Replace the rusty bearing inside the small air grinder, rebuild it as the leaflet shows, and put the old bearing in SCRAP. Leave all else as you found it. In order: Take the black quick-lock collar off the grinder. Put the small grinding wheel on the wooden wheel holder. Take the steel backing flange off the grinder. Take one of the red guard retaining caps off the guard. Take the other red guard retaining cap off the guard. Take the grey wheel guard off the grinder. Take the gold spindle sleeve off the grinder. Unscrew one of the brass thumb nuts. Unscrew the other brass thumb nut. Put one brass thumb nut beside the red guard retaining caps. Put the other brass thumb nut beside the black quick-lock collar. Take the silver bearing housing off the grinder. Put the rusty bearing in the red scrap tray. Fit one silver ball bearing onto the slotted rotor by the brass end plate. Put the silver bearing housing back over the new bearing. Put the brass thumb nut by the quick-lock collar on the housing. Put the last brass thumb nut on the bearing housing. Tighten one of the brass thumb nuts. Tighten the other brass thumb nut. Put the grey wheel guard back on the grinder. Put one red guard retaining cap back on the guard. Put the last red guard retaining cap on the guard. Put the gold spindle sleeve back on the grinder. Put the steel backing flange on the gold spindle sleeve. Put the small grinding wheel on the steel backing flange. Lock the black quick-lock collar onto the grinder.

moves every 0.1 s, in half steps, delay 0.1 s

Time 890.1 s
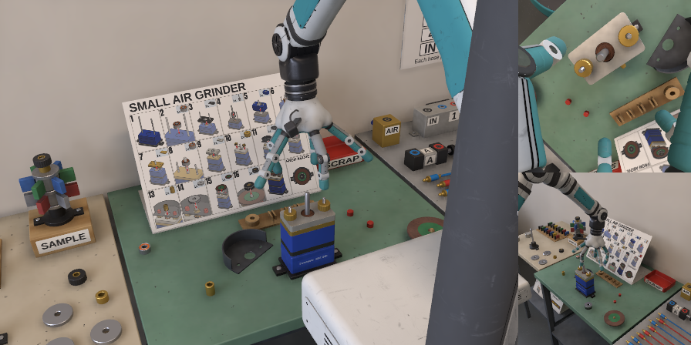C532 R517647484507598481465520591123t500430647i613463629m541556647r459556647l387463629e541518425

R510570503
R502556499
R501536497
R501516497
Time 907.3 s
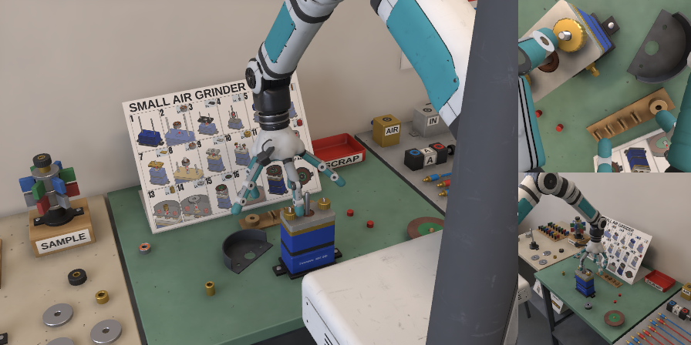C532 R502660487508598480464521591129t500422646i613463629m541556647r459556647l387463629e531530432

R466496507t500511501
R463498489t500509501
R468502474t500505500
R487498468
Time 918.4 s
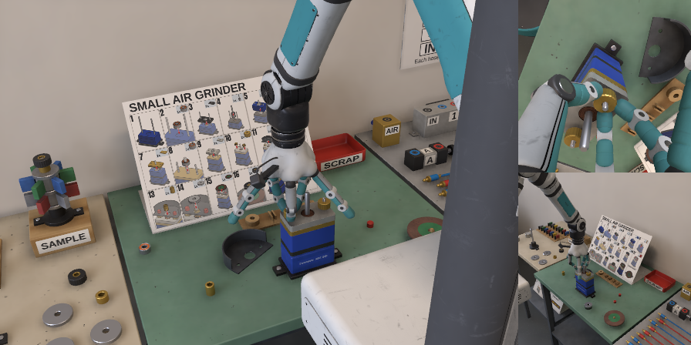C532 R505655468500600500499500600020t500483646i605466635m511515646r490515646l395466636e536512415

R502496499500494500500i494502504l505502504
R502496499500462500500i494502504
R502498499501426502500i494502504l503501502
R502496499501408502500i493502504
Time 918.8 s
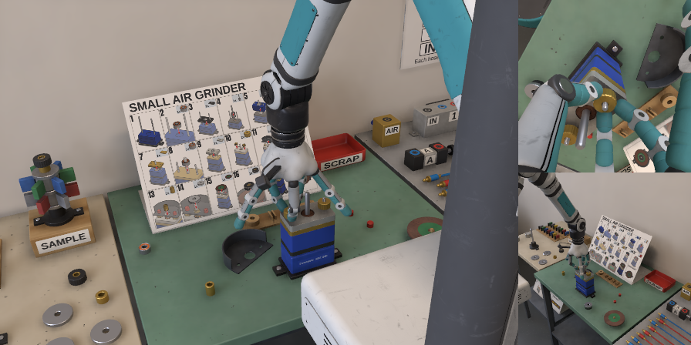C532 R505655468500600500471500596020t500483646i599468640m510515646r489514646l399467640e536512415

R504496499500412500500i493502504
R504492499500444500500i494502503l501500501
R501486497i494502503l502501501
R501478497
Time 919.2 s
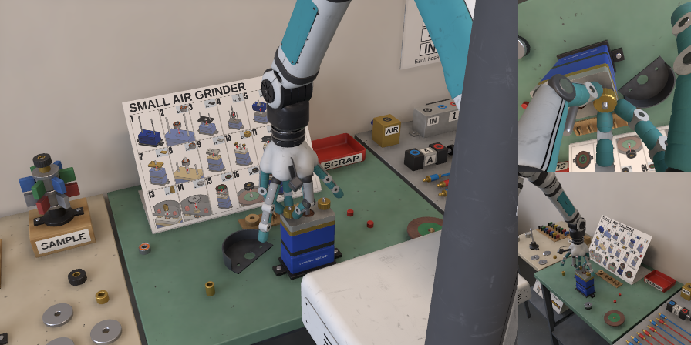C532 R505654468500600500434500576019t500483646i592470644m510515646r490514646l401468641e537511414

R504474499
R504470499l503501501
R502472499t500511494m495491495r507492495l504501502
R502482499l504501502
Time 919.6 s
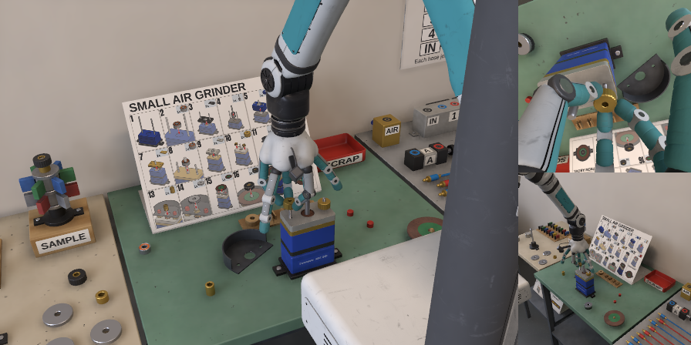C532 R505649468500600500435500576020t500483646i589471645m511515646r490515646l405469642e539508411

Rm494491495r506492495l505501502
hold
R504498499
hold
hold
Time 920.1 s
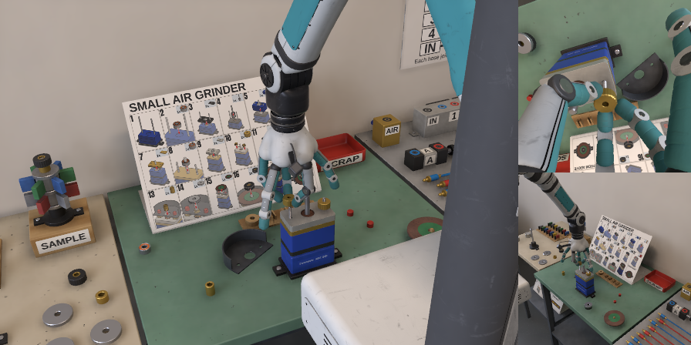C532 R505648468500600500435500576020t500483646i589471645m511515646r490515646l410471645e539508410

hold
hold
R504498500
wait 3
R509476501502496499500
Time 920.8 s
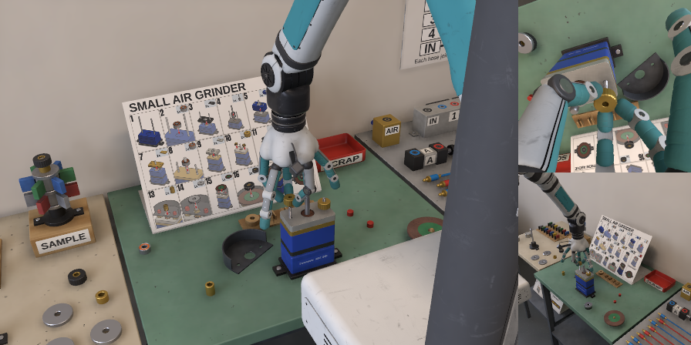C532 R505648468500600500435500576020t500483646i589471645m511515646r490515646l410471645e539508410

R521458504502490499500
R546458514500484500500
R571474526498480501500
R583500540500476500500t500512493m493491494r506491494l501501501
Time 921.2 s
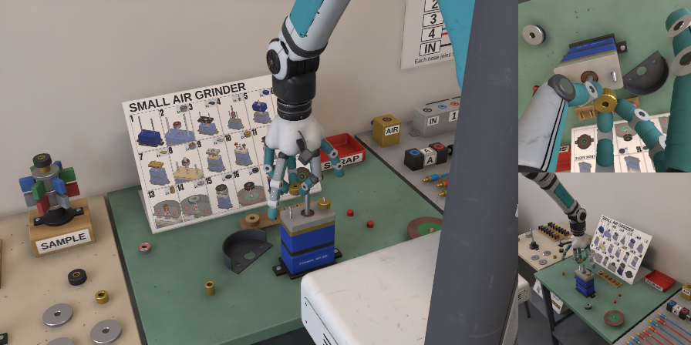C532 R512641470500600500428500570020t500483646i589471645m511515646r490515646l410471645e545504407

R584526548500472500500t500514492m492490493r507490494
R578548550499472498500
R570560552499476498500
R559572550502482499500
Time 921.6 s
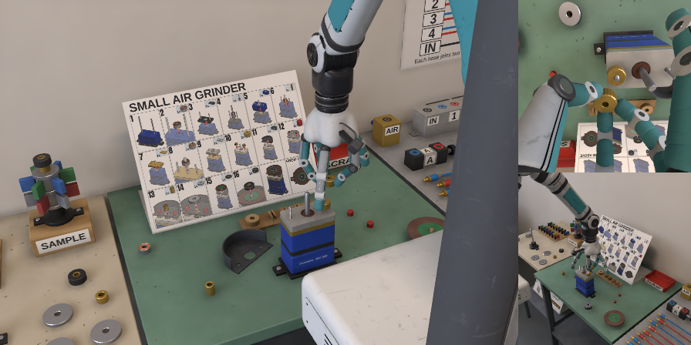C532 R529648481500600499416500555019t500483646i589471645m511515646r490515646l411471645e549510418

R551578546502490499500
R543584543502496499500
R535588540
R526592533
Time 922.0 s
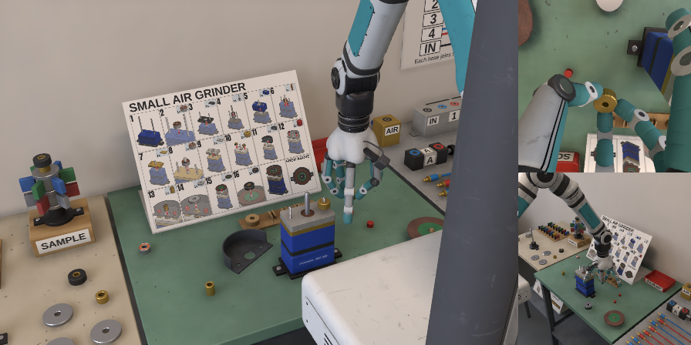C532 R539665491500600499413500549019t500483646i589471645m511515646r490515646l411471645e551523433

R519592525
R510578513
R504560505
R502540499
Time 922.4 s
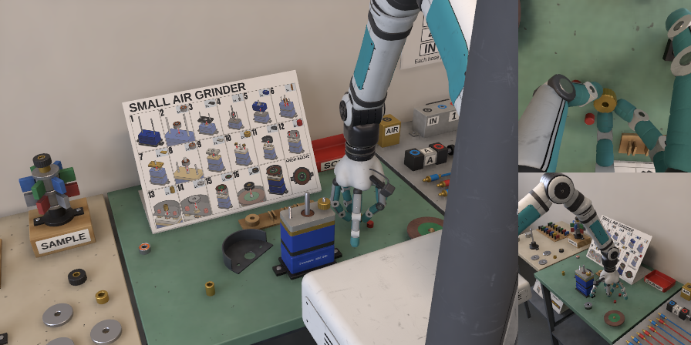C532 R542684496500600499413501549019t500483646i589471645m511515646r490515646l411471645e551536442

R502524499
R500510500
hold
hold
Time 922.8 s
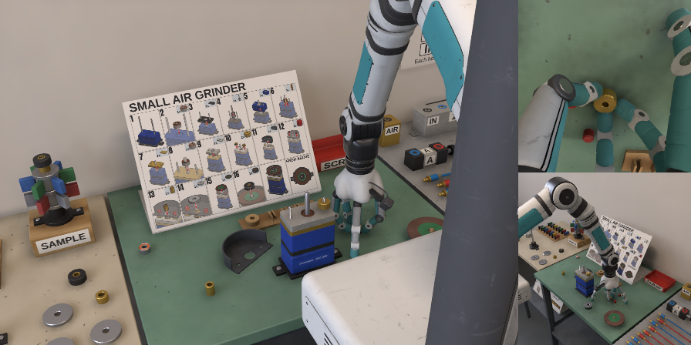C532 R542689496500600500413500549019t500483646i589471645m511515646r490515646l411471645e551539444

R501498497
Rt500510494m494492495r506493495
Rt500503498m498497498r502497498
Rt500499500m500501500r500501500
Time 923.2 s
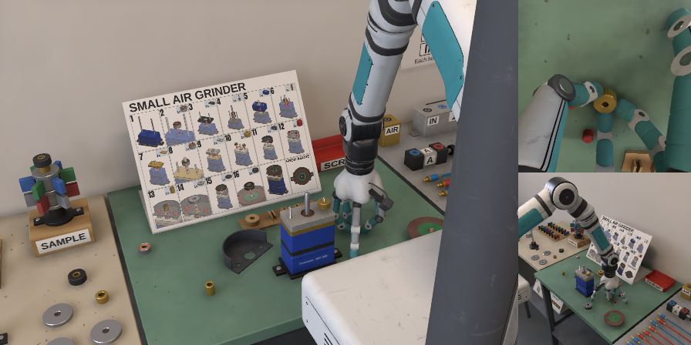C532 R542689496500600500413500549022t500481646i589471645m511516646r489516646l411471645e551539443

Rm500501500
Rm500501500r499501500
Rt500499500m500501500
Rt500497500m502502500r498502500
Rt500492500i508498496m505506500r496505500l492497496
Ri513496492m504505500r496505500l487496492
Ri513496492m503503500l484494489
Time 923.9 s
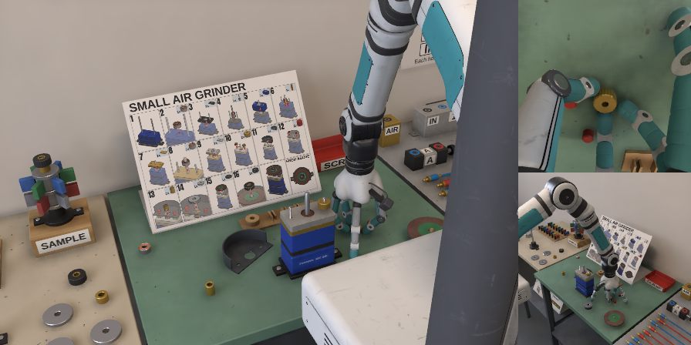C532 R542689496500600500413500549034t500475646i595469642m515521646r486520646l405469643e551539443

Ri513496491l485495489
Ri510497493l488496491
Ri508497494l492497494
R502490499i506498495
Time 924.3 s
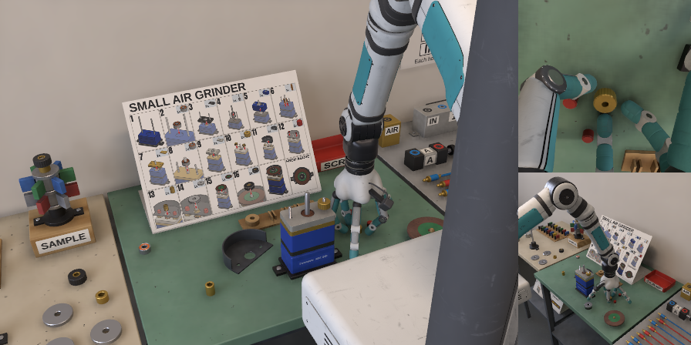C532 R542689496500600500413500549037t500473646i608465633m516521646r484521646l389464631e551539443

R502478499i504498496l498499498
R501458497
R499438496
R494414491i501500499
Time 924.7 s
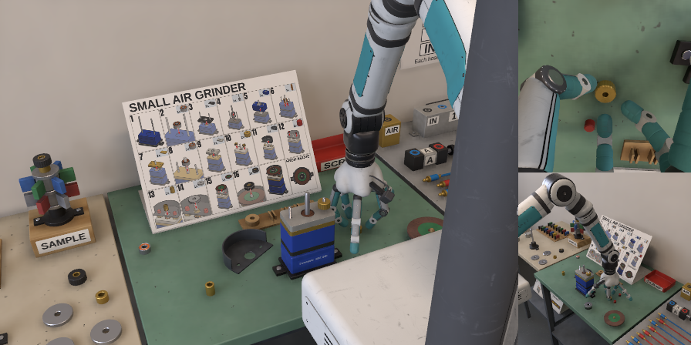C532 R542678496500600500413500549037t500473646i612463629m516521646r484521646l388463629e552533440

R488398486
R480394476
R471396466500506500500
R467404460498536501500
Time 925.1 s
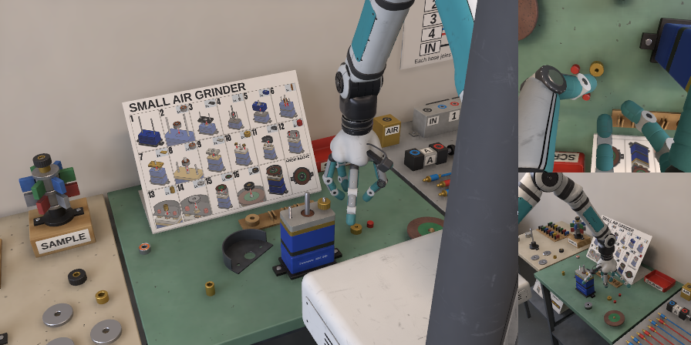C532 R538659491500600501414500550037t500473646i612463629m516521646r484521646l387463629e551517427

R462412455498568501500
R460424454498586501500
R457436453498588501500
R460454454498580501500
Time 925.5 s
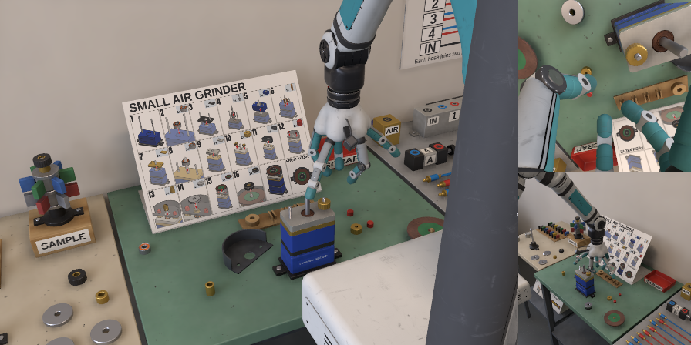C532 R529642482500600500454500589037t500473646i613463629m516521646r484521646l387463629e550507413

R463474457500570500500
R474510467500556500500
R484544481499542503500
R494564491499522503500
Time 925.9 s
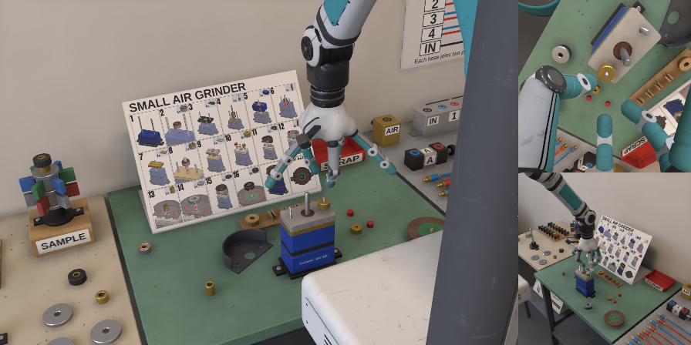C532 R522644475500600500495500600037t500473646i613463629m516521646r484521646l387463629e547506411

R501564497
R503550497500500500500
R503532497
hold
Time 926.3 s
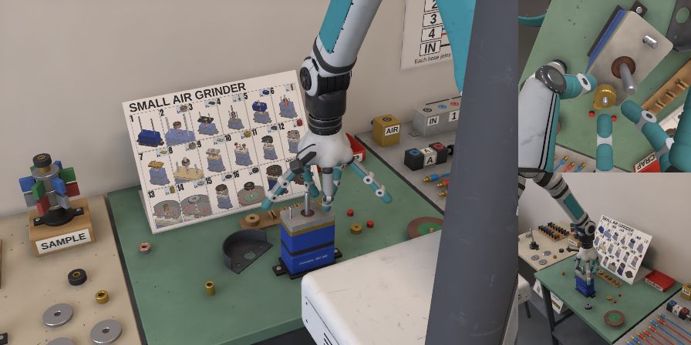C532 R522655474500600500498500600037t500473646i613463629m516521646r484521646l387463629e544511417

R502502499
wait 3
Rt500501500m499499500r501499500
Rt500505500m497497500r503496500
Rt500508500m495494500r505494500
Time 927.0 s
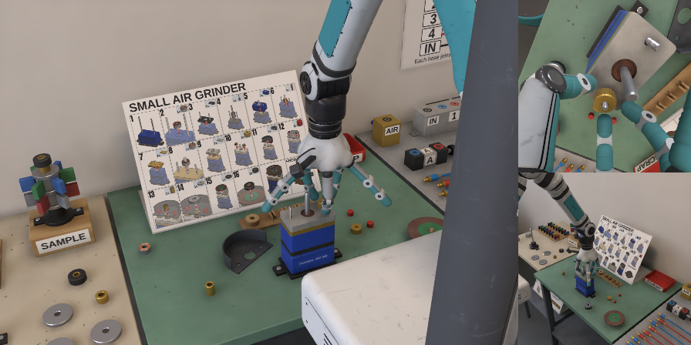C532 R522655474500600500498500600035t500474646i613463629m515521646r485521646l387463629e544511417

Rt500510500m494492500r506492500
Rt500504499i499500501m498497499r502497499l501501501
Rt500501500i501500500m500499500r500499500l500501500
Rt500504498i499500501m498497498r502496498l501500501
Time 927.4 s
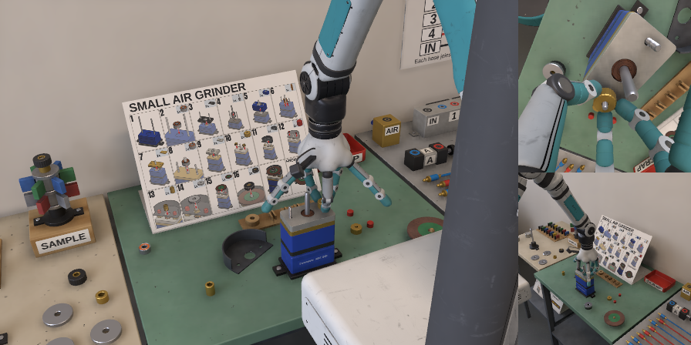C532 R522655475500600500498500600023t500481647i612463629m512516647r489516647l388463630e544511417

Rt500511495i496501504m494492496r506492496l504501504
Rt500516492i494502505m491489493r509489493l506502505
Ri494502505l506502505
R504498499t500514492i494502505m492489493r508489493l506502505
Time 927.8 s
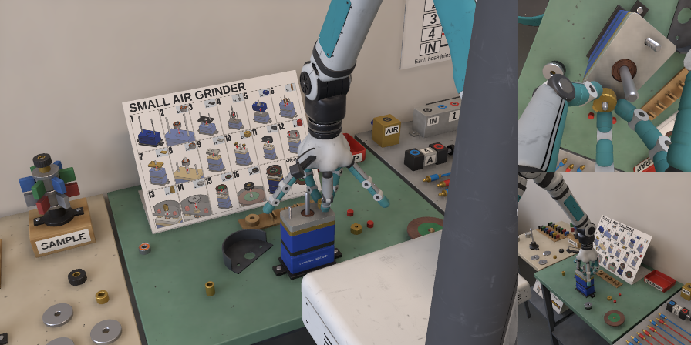C532 R522655474500600500498500600020t500483646i608465634m510515646r489515646l393465634e544511417

Ri494502505l506502505
R502498499500494500500i494502505l506502504
R502498499500462500500i494502504l506502504
R502498499500428500500i494502504l506502504
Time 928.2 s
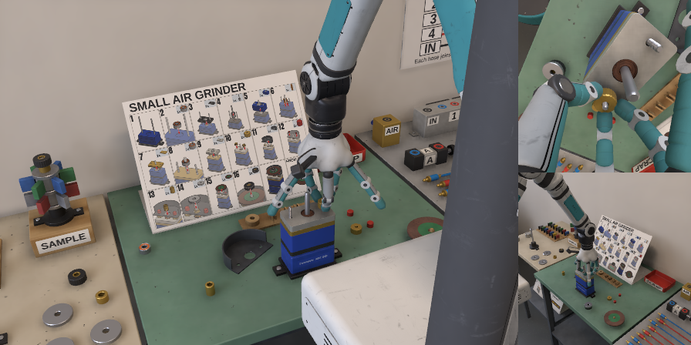C532 R522655475500600500479500598020t500483646i600467640m511515646r489515646l400468640e544511417

R504498499500410500500i495502503l507502504
R502498499500412500500i494502503
R502492499500444500500
R502486499i495502503l504501502
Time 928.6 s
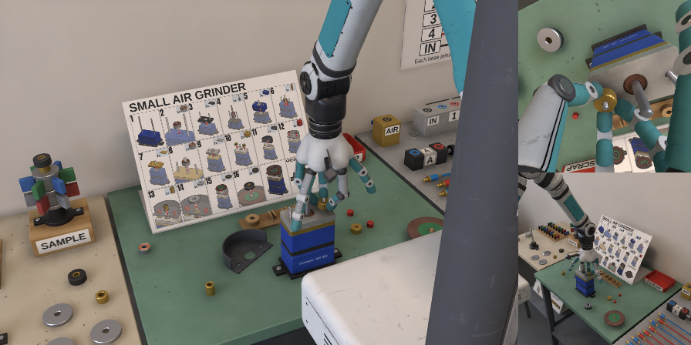C532 R522655475500600500436500577020t500483646i594469643m511515646r489515646l406469643e544511417

R503478497i495502502l504501502
R503472497501500502500
R502470499
R502472499500500500500
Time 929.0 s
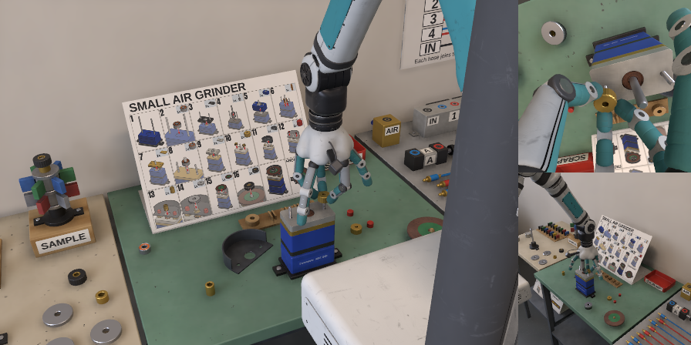C532 R522650474500600500435499576020t500483646i589471645m511515646r489515646l410470645e546508414

R502482499
hold
hold
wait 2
R522494502500496500500m493489493r509490493l501501500
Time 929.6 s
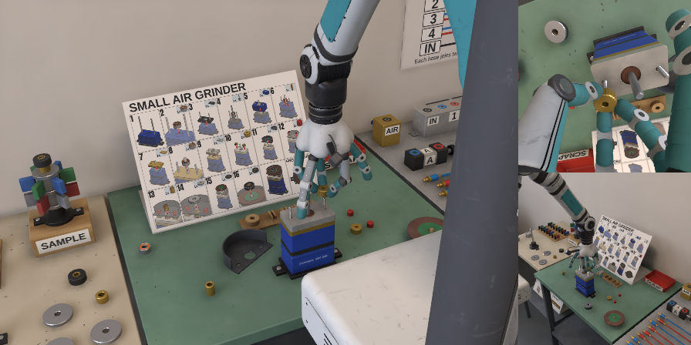C532 R522648475500600500435500576020t500483646i589471645m511515646r489515646l410470645e546507413

R543494506500492500500
R566510510500488500500
R578532512500484500500
R574556513500482500500
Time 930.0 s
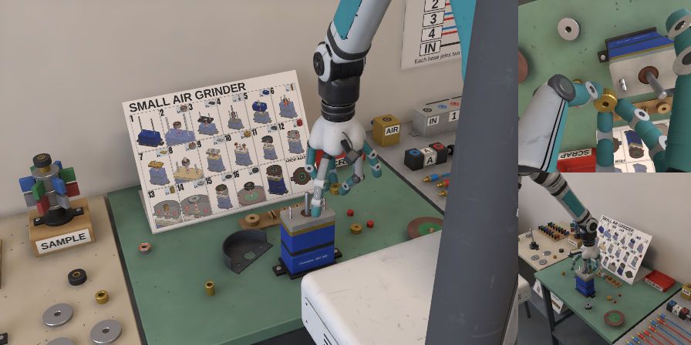C532 R532649476500600500430500571020t500483646i589471645m511515646r490515646l411471645e551508415

R563574511500480500500
R548586507500478500500
R534592504502478499500
R520594501502480499500
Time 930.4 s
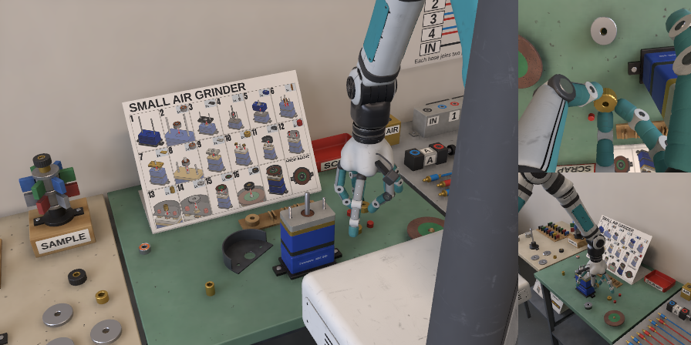C532 R544666479499600499419500559020t500483646i589471645m511515646r490515646l411471645e554518428

R513590499502482499500
R506574498502488499500
R504556499502492499500
R501536497
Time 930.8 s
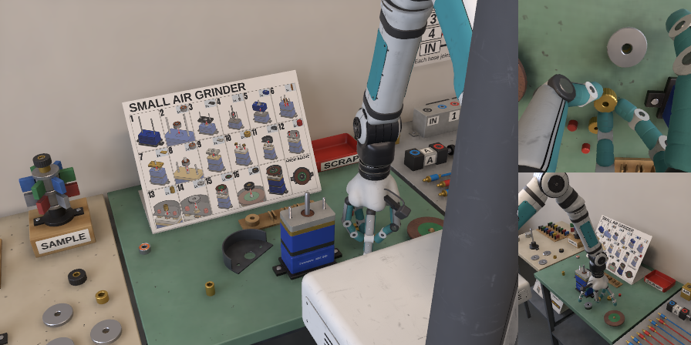C532 R546684479500600500413500550020t500483646i589471645m511515646r490515646l411471645e553529438

R501522497
R502510499
R502502499
hold
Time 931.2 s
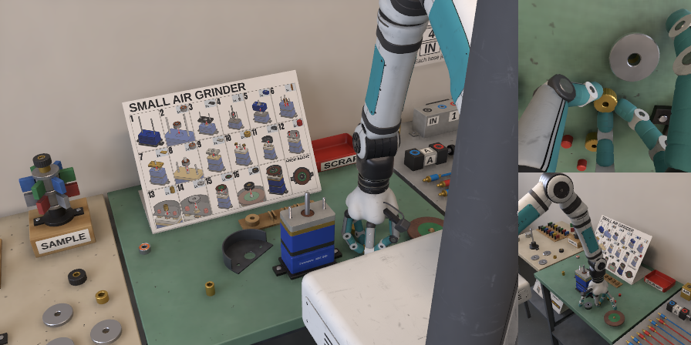C532 R546689479500600500413500549019t500483646i589471645m511515646r490515646l411471645e553532439

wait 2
Rt500510494m493492495r506492495
Rt500503498m498497498r502497498
Rt500499500m500501500r500501500
Rr500501500
Rm501501500r500501500
Rt500499500r499501500
Rt500497500i502499499m502502500r498502500l498499499
Rt500492500i509497496m504506500r495506500l491497495
Ri513496493r496505500l487496492
Ri516495490m502504500l487496492
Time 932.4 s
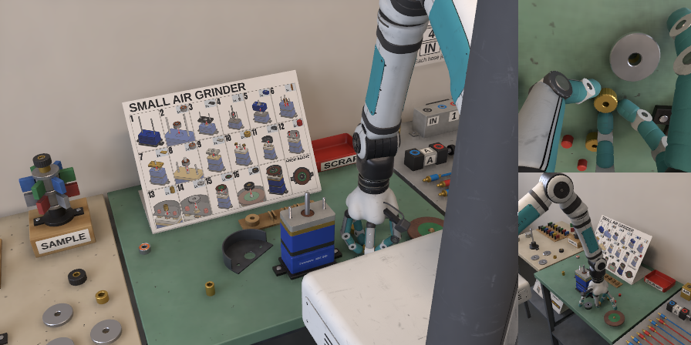C532 R546689479500600500413500549032t500476646i594470643m515519646r487519646l407470643e553532440

Ri513496491l486495490
Ri511496492l489496492
Ri507497494r499500500l494498495
R499490498l496499497
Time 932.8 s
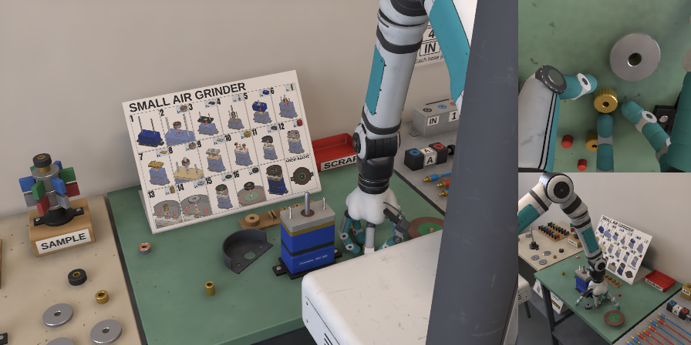C532 R546689479500600500413500549038t500473646i610464632m516522646r485522646l391465632e553532439

R499478498i502499498l497499498
R502462499500504500500i503499497
R501444497498512501500l499499499
R494422496500532500500
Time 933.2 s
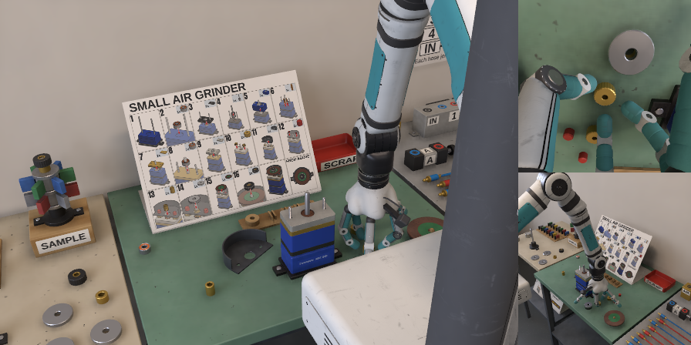C532 R546683479500600500414500551038t500473646i612463630m516522646r484522646l387463629e553526435

R483406494500552500500
R468402491500566500500l498500498
R455404490498572501500
R444410488498560501500l496499496
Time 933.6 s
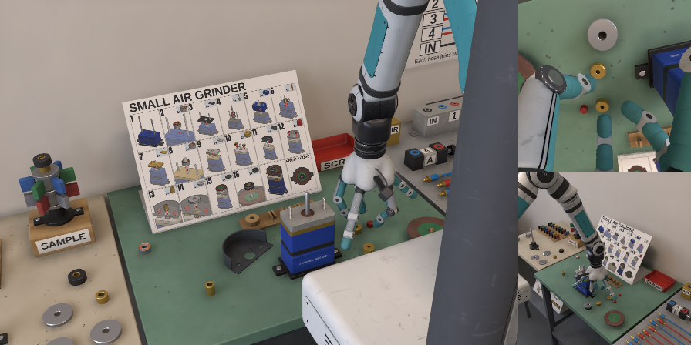C532 R541663478500600501441500580038t500473646i611464630m516522646r484522646l390464632e552513422

R435416487498544501500
R425424485501524502500
R422432484
R426448482
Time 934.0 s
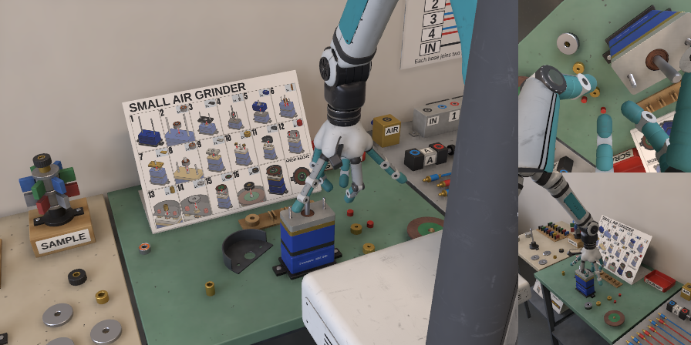C532 R526646475500600501465499594038t500473646i611464630m516522646r484522646l389464631e548505410

R435468487498500501500
R456494492
R478514494
R495514498
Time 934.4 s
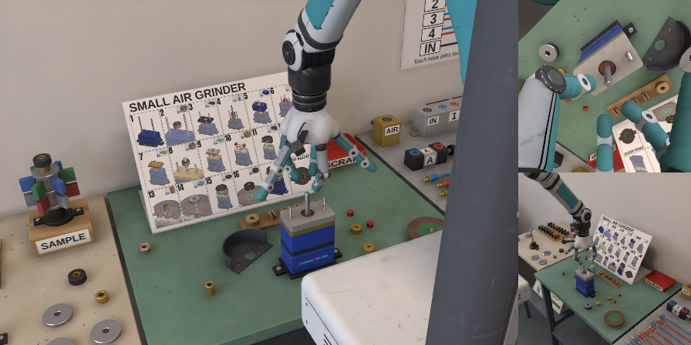C532 R514642472500600500465500594038t500473646i611464630m516522646r484522646l389464631e544506409

hold
hold
hold
Rl497499497
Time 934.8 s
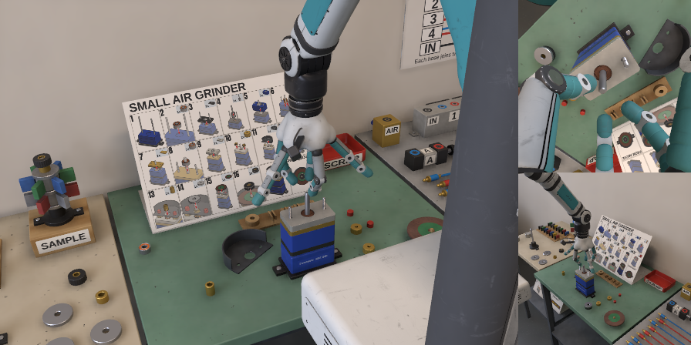C532 R513643472500600500465500594038t500473646i611464630m516522646r484522646l389464631e544506409

Rt500491503i498501501m505507503r495508503l501500500
Rt500472506i490504508m517523506r483524506l510503507
Rt500451504i480507513m529540503r471540503l519506513
Rt500450499i479507512m532543498r469543498l521507512
Rt500463494m523531494r477531494
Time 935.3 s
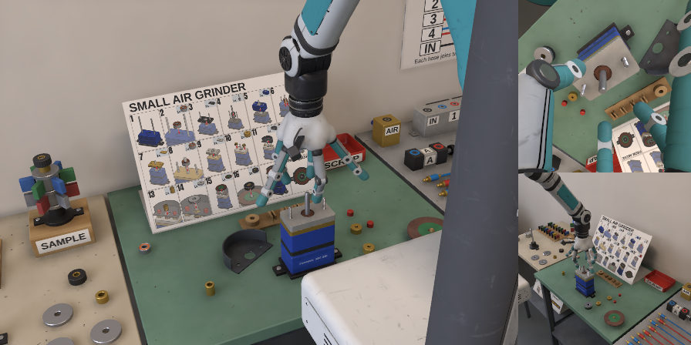C532 R513643472500600500465500594107t500437653i596469643m535549652r464549652l404469643e544506409

hold
hold
hold
Rm501501500
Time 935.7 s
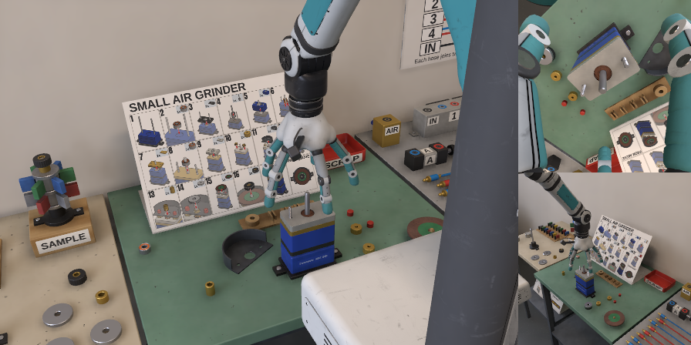C532 R513643472500600500465500594158t500411647i586472647m552572647r447572647l414472647e544506409

Rt500505500i498500500m499498500r501498500l502501500
Rt500510500i495501500m496495500r503495500l505502500
Rt500512500i492502500m494492500r505493500l508503500
Rt500510500i491503500m494492500r506492500l509503500
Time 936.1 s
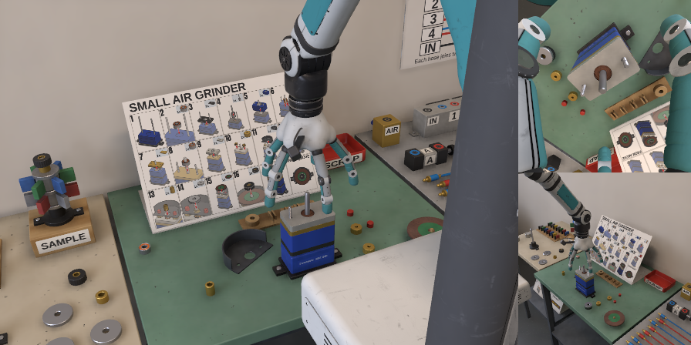C532 R513643472500600500465500594149t500419647i581474647m549567647r450568647l419474647e544506409

Rt500507500i490504500m494492500r506492500l510503500
Rt500505500i490504500m494492500r507491500l510503500
Rt500504500i490503500m493491500r507491500l511503500
Rt500504500i491503500m497496500r503496500l509503500
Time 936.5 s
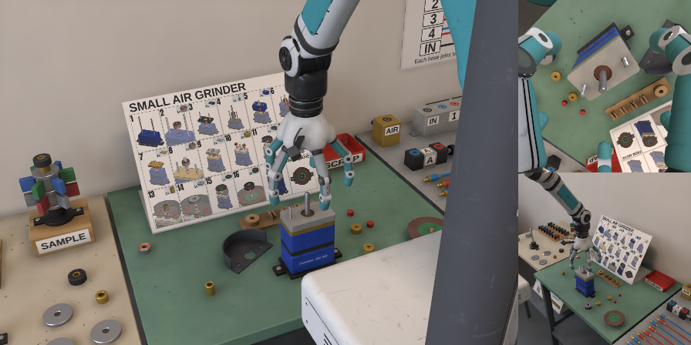C532 R513643472500600500465500594130t500427647i570477647m543559647r457559647l430477647e544506409

Rt500505500i496501500m497496500r503497500l504501500
Rt500502500i500500499m499499500r501499500
Rt500505501i487504500m491487500r509487500l513504500
Rt500498500i499500500m499499500r500499500l501500500
